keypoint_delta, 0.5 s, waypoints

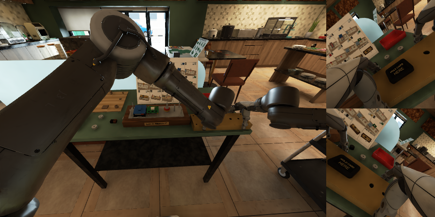R 400 416 432, 0 100 0, -3 0 100, 97, tips 9 -6 134, 26 109 135, 7 105 136, -11 43 71. L 209 414 427, 0 100 0, 4 0 -100, 98, tips 9 7 133, 26 -112 135, 6 -104 135, -11 -44 71. Base. Camera 443, 0 61 79, 100 0 0

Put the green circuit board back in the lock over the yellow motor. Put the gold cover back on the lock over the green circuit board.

R500500500499500522501500479t500526501i499487503m500487500r500500495 L500501500500499522502499479t501473502i499512503m500512500r500500497 B500500500
